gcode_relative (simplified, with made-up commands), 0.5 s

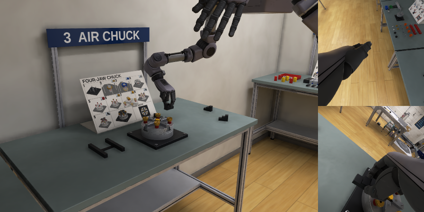R 254 -301 988, 0 0 -100, -38 93 0, 16, tips 14 32 124, 22 63 125, 5 63 125, -12 42 57, -28 39 51. L 447 331 1402, -6 -50 -87, -78 -52 35, 29, tips 55 -104 74, 30 -143 97, 5 -154 102, -20 -144 98, -44 -120 88. Base. Camera 879 924 1410, -40 -86 -30, -91 42 1

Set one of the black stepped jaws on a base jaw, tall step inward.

T1 G91 G1 X49.3 Y53.3 Z-11.5 A-0.1 B0.0 C-3.3 S1.1
T1 M100 (index) 0.0 -1.0 -0.8
T1 M100 (ring) -0.2 1.4 -1.2
T1 M100 (little) -0.3 1.3 -0.8
T2 G91 G1 X0.0 Y0.0 Z0.0 A0.0 B0.0 C0.0 S29.1
